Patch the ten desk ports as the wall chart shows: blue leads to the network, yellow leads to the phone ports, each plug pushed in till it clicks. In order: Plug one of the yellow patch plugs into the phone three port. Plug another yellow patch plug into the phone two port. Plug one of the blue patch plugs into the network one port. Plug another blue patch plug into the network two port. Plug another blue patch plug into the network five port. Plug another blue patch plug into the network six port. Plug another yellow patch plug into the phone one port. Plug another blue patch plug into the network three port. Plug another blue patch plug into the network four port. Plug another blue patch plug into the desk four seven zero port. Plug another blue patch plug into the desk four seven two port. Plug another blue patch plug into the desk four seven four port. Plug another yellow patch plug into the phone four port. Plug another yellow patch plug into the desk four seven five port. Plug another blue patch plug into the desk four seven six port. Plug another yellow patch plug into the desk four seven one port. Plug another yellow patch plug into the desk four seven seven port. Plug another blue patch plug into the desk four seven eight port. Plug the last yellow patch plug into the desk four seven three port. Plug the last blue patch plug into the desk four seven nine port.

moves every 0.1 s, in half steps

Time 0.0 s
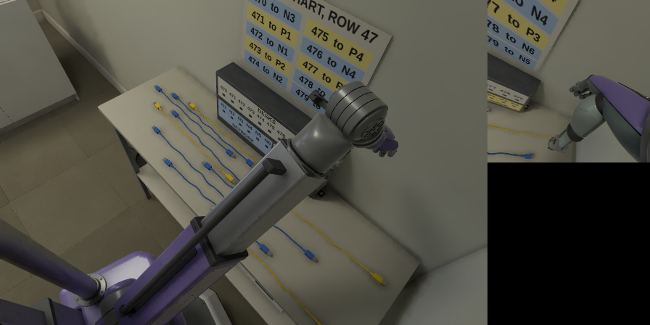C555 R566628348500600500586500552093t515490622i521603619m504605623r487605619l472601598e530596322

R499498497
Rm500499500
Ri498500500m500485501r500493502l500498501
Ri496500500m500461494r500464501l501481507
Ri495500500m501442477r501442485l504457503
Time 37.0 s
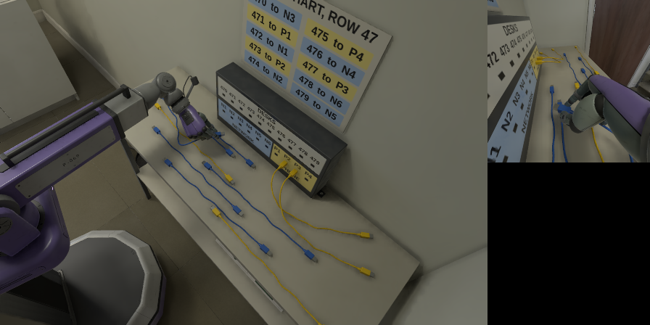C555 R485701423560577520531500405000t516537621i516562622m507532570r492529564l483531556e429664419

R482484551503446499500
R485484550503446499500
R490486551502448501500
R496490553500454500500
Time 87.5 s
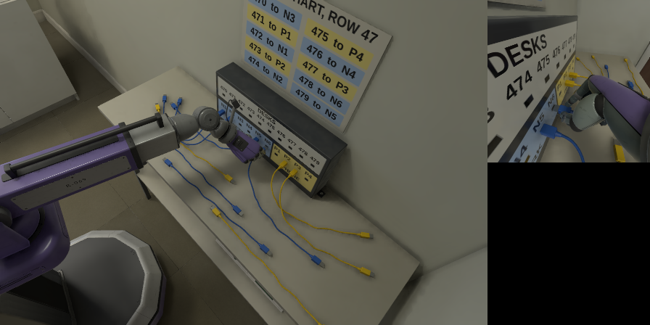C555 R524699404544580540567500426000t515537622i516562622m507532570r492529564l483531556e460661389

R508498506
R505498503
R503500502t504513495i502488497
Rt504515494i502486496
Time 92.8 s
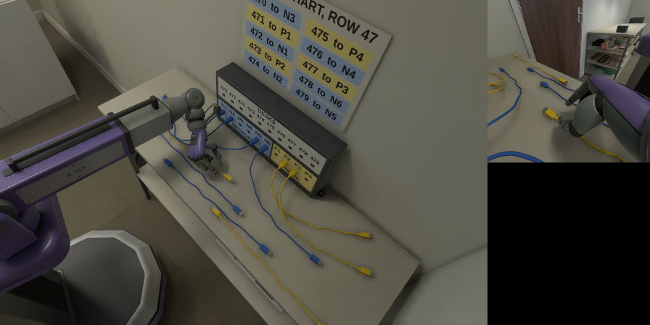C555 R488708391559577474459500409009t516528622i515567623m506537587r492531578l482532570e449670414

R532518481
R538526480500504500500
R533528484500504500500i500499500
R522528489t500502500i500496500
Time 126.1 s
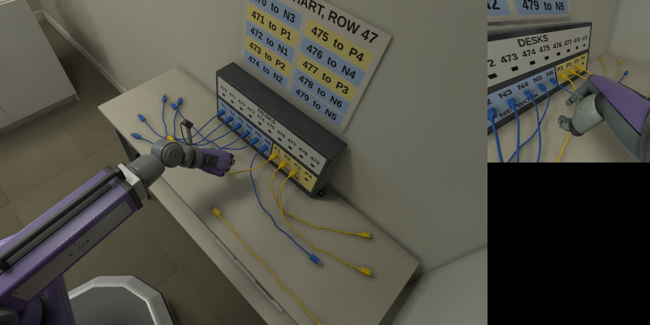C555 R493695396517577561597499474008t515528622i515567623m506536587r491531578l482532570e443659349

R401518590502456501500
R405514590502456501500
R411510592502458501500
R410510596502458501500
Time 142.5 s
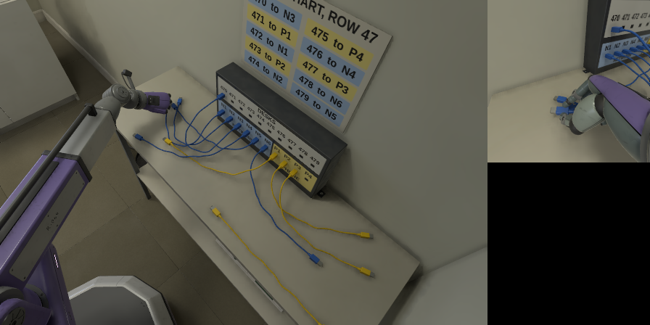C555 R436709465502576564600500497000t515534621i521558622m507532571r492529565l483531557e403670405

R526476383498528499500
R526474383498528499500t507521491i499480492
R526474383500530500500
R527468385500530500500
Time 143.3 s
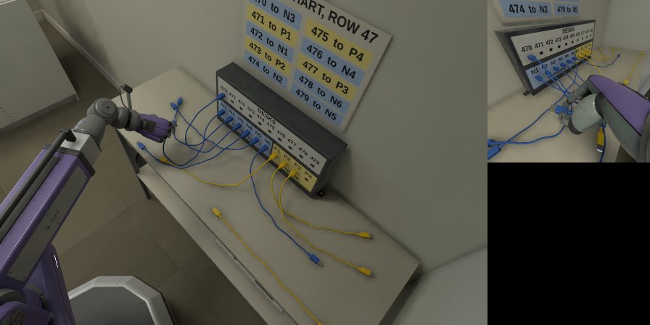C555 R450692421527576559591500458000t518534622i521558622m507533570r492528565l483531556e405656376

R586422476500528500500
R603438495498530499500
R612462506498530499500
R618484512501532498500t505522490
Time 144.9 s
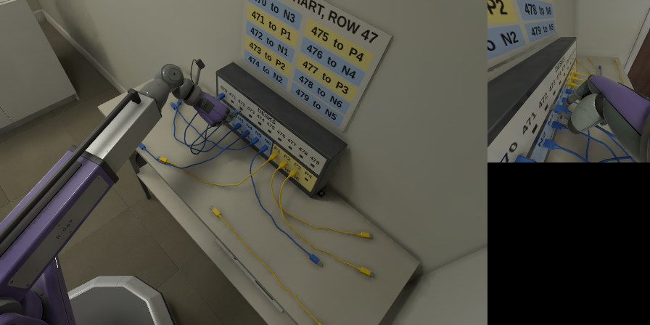C555 R499680425548577543566501425000t520535621i520559622m507533570r492528565l483531556e444646399

R508500506
R508498506
R508498506501498503500
R508498506
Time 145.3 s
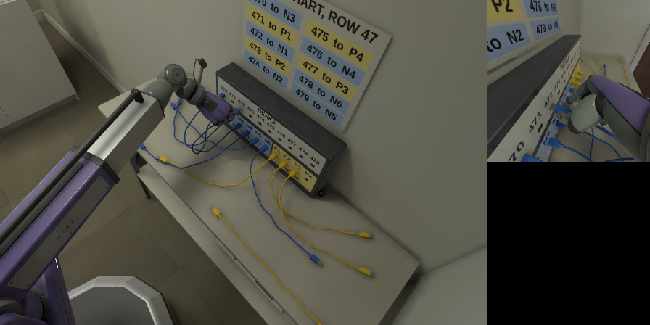C555 R501680427545577545568503427000t520535621i520559622m507533570r492528565l483531556e446645400

R506498502500500500500
hold
hold
R504500508t504524489i501476490
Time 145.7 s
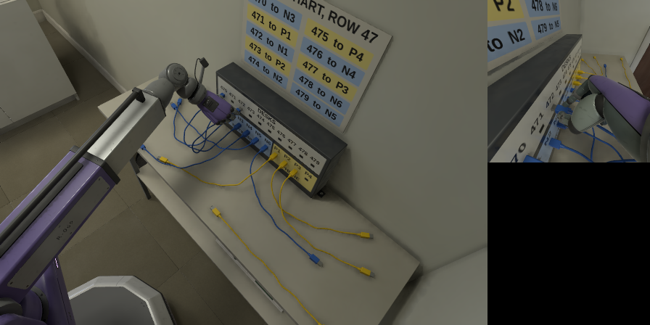C555 R501680427545577545568503427000t520535621i520559622m507533570r492528565l483531556e446645400

R507502514t504531484i502469485
R510502517t505532483
R513502516t506533482i506470486
R518502520
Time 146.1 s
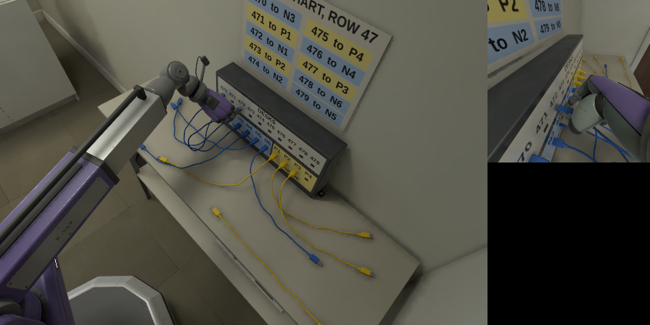C555 R502680429545577545568503427000t517535621i516559622m507533570r492528565l483531556e447645403

R520504523t502531484i506468485
R518506520i507467484
hold
hold
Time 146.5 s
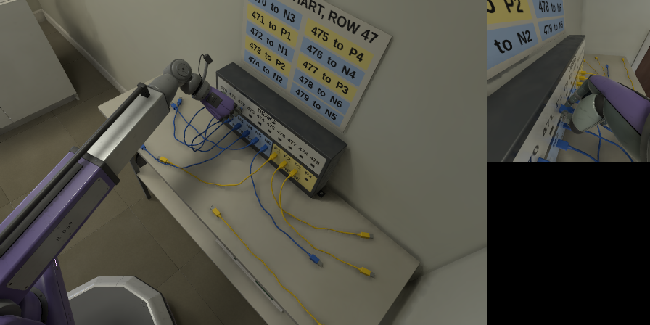C555 R504679430545577545568503426000t515539620i516561622m507533570r492528565l483531556e449645404

hold
hold
R504504501t505525487i507466485
R500502493t503518492i504475491
R500502493t500507497i501491498r500500499
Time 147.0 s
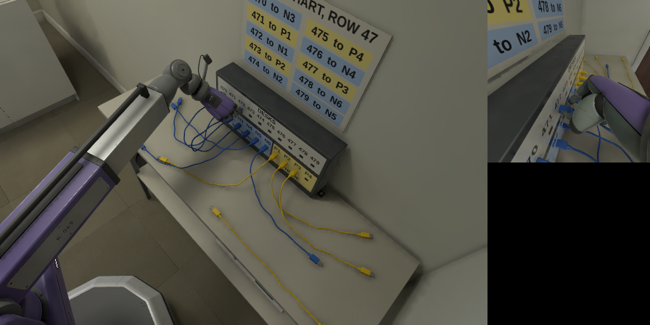C555 R504679430545577545568503427000t515538620i516562622m507533570r492528565l483531556e448645403

Rt499501499i499501500r499500500
Rt498501499i498501500r499500500
Rt498500499i499501500r500500499
Ri499501500r500500499
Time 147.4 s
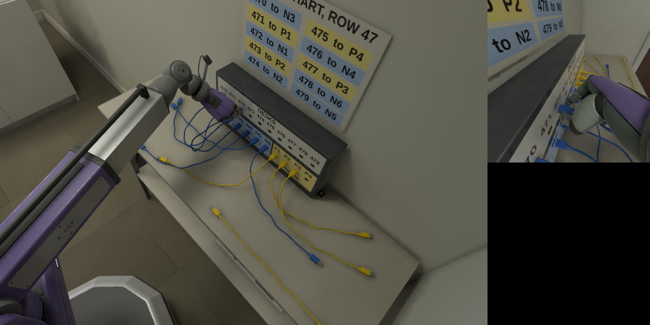C555 R504680430545577545568503427000t515536620i516564623m507533570r492528565l483531556e448645403

Rt499498499i499503500
Rt499493500i499506500m500500504r500500503l500499504
Rt499491501m500501506r500501506l499500505
Rt500493502i500502500m500502511l500501510
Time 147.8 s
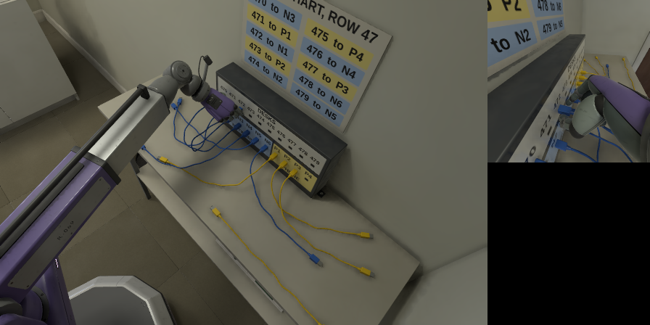C555 R504680430545577545568503427008t514528620i515569622m507533575r492529570l482531560e449645403

R498492496t501498502i500502500m499503513r499503510l500502512
R487472484i500499500
R471450478500494500500
R448448498501482498500i500499500m500501502
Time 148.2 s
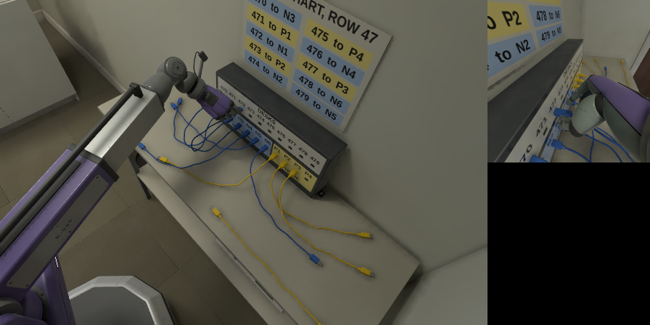C555 R500673427544577547570503429010t515528622i515569623m506536586r491532579l482532570e446641400

R431464531501470498500i500499500
R421486567501460498500
R420506593499452497500
R424532605499450497500i500499500
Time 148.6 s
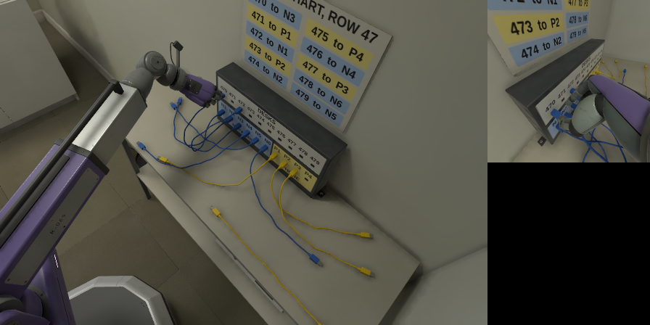C555 R483672443530577557588501453009t515528622i515568623m506536587r491532579l482532570e434638401

R430552603501452498500t500503499i500501500r500499499
R438572591501456498500t501509497i501495499m500499498r501499496l500500498
R441588581501460498500t500499500i500501500m500500501r500500499l500500501
R447600568501466498500t500501500m500500501r500500499l500500501
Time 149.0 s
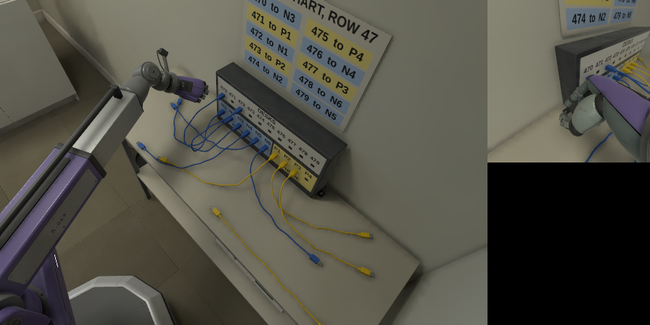C555 R469688462513576563598500481005t515531621i516566622m506536586r491531578l482532570e428651408

R453602558500470500500t500506498i500495499m500499498r500499497l501500499
R467588545500476500500t502516495i502485497m500498496r500499496l502499496
R479564531500484500500t502517494i502483496m500498496r500499496
R489534517502492501500t499490503i499510502m500501502r500501502l500501503
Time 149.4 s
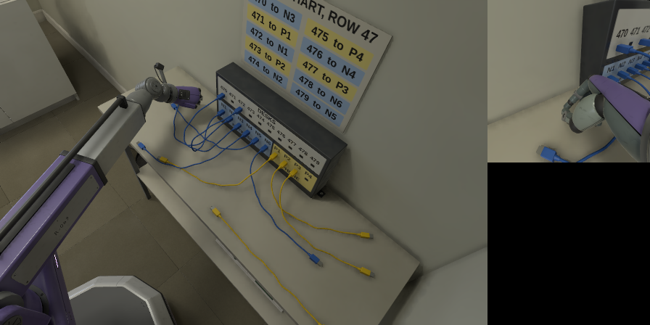C555 R462705471504577564600499495000t517543617i517555620m506535584r491531575l483531566e425667413

Ri498512503r500501503
hold
hold
R480506501
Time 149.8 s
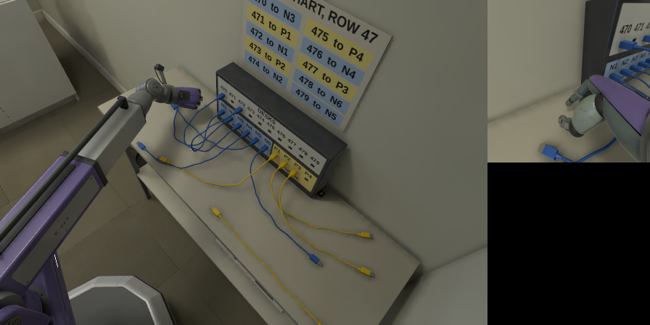C555 R462706472503576565600500496008t515529622i515567623m506536586r491532579l482532570e425668413

R458514505500502500500
R441518508
R438520509499504502500
R449524507
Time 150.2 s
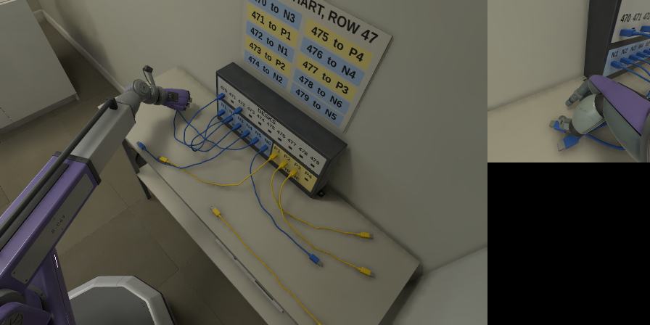C555 R450710473504577564600500494009t515528622i515567623m506536586r491532579l482532570e416671415

R468530505t500502500i500498500
R483530503t500504499i500495499r500499499
R490528500t501509498i501491499m500499497r500499496l501500498
R494514498t500501500i500499500m500501500r500500499l500500501
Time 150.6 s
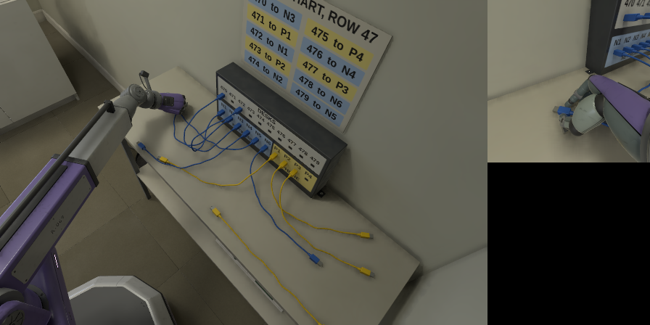C555 R447717474504577564600500493000t516533621i516561622m506536585r491531577l482532569e412677416

Rt500504499i500497499m500500499r500500499l501500500
Rt500504499i501495499m500498496r500499496l501499497
R501500498t500507498i501493498m500498496l502499496
Rt500507498i501493499m500498496l502499496
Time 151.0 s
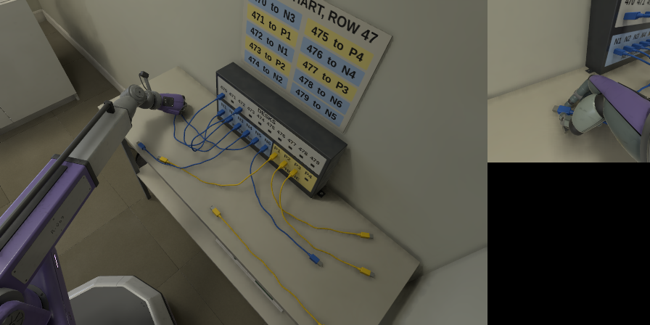C555 R446717474504577564600500494000t516534621i516560622m506534582r492530574l483531566e411677416

Rt500507498m500499496r500499496l502500496
Rm501499496r500499496l501499496
Rt500509498i501491498m501499496r500499496l501499496
Rm500499496r500499496l500500496
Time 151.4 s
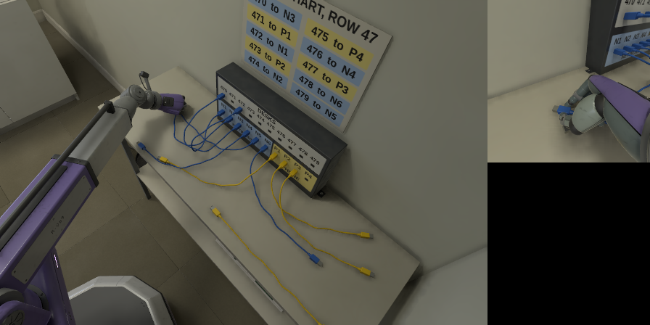C555 R447717474504577564600500494000t516534621i516560622m507533577r492529571l484530561e411677416

Rm500499496r500499496
Rt501512496i502490497m500499496r500499496
Rt501514495i502488496m500499496r500500496l500501498
Rt501516494i502485495m500500497r500500496
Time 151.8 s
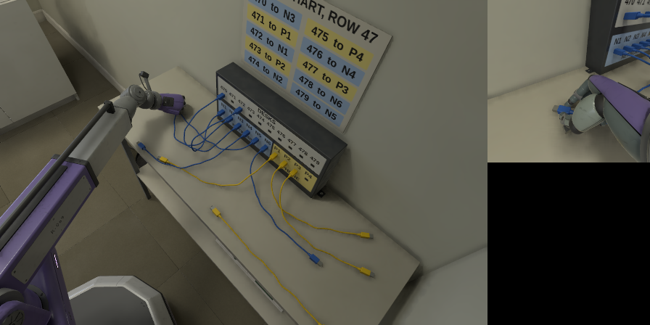C555 R446717474504577564600500494000t516535621i516560622m507532572r492529566l483531558e411677416

R503488495t500509497i501492498m500500497r500500496l500500498
R510464482500502500500
R513450460500506500500l501500500
R508458424501514498500i501491498
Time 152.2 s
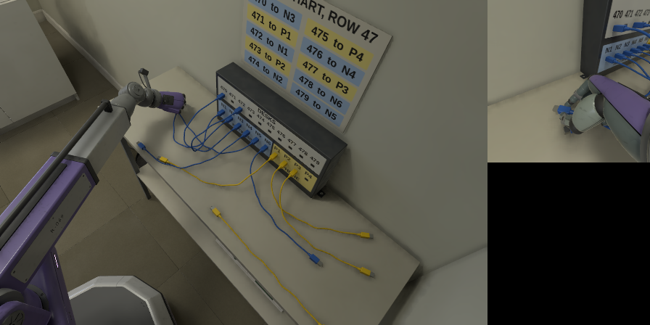C555 R448710469506577564600500491000t515535621i516561622m507532570r492528564l483531556e412672413

R503472396501518498500t501509497i501490497
R499472384500520500500t502511496i502487497
R499472384500522500500t502514495i502485496
R496472381500522500500t502516494i503484495
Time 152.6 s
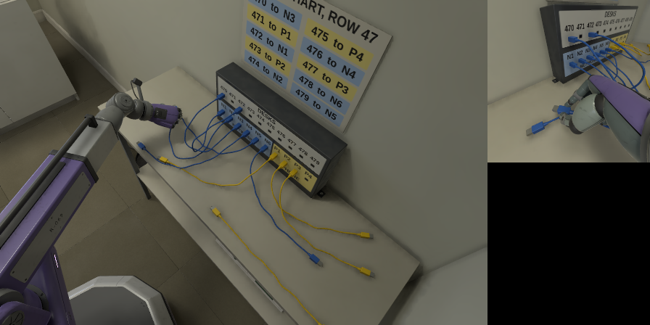C555 R449705445515576563597500476000t516535622i516559622m507532570r492528564l483531556e408667394

R498468385498522499500t502519492i503483494
R502450390498520499500t502521491i503481493
R515434399500520500500
R533426412499522502500
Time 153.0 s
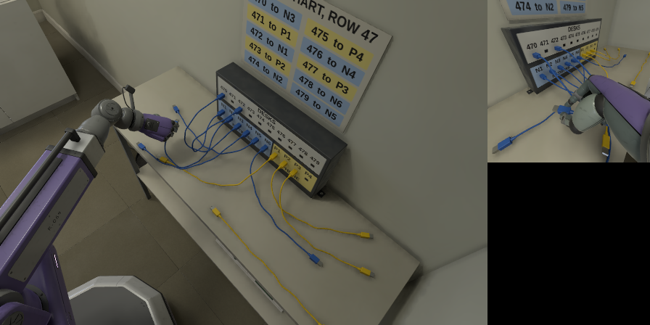C555 R451694423524576560593500462000t515535621i516560622m507532570r492528564l483531556e406659377

R557426430497522501500t503520492
R580434453498522499500
R598446470501522498500
R607458478501522498500
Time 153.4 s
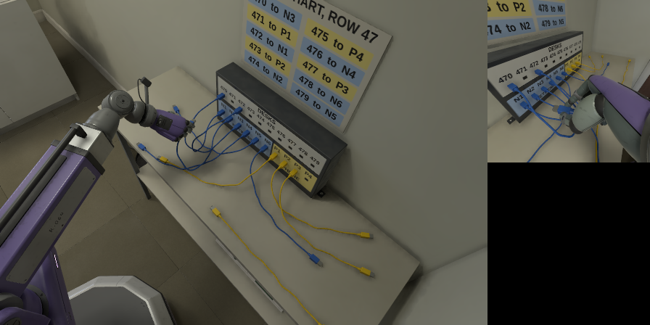C555 R468681413533577555586500449000t515536621i516560622m507532570r492528564l483531556e416648373

R610466480500522500500
R611470479498522499500
R612478477499522497500
R612492477501522498500
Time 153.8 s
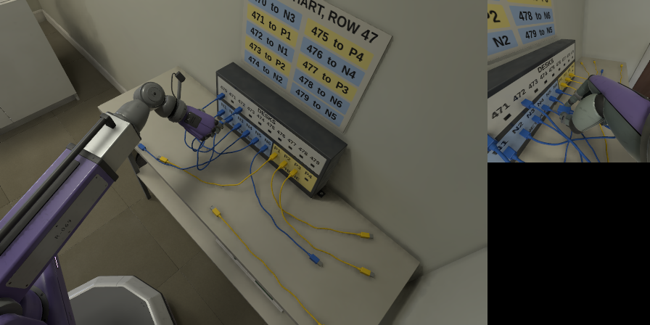C555 R492676409541577549577500436000t515536621i516560622m507532570r492528564l483531556e434643377

R610502480501522498500
R605504487501520498500
R592504497499514497500
R561512510498508499500
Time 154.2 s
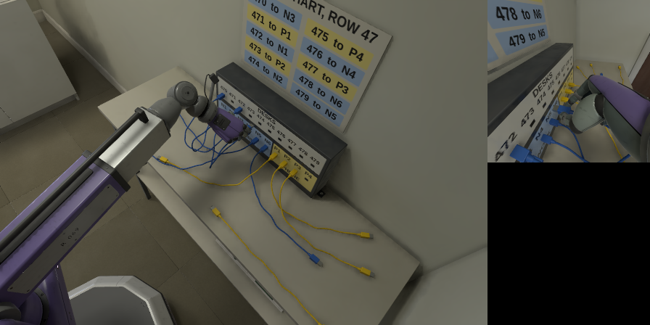C555 R513678408546577544569500428000t515536621i516560622m507532570r492528564l483531556e452644382

R533516515
R513508509t503518492i503482494
Rt502512495i502489497
Rt502509497i501492498
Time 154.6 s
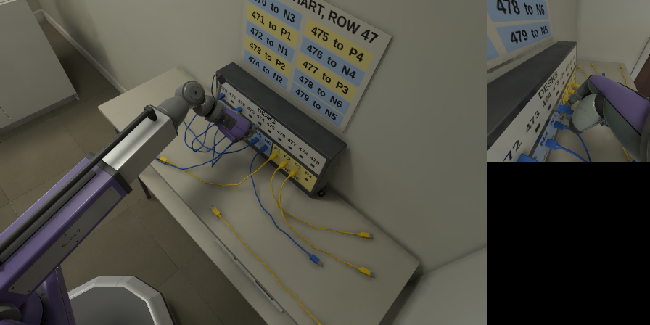C555 R515680409547577543568500427000t516536621i516561622m507532570r492528564l483531556e457646385

R498498499
hold
hold
hold
R498498499
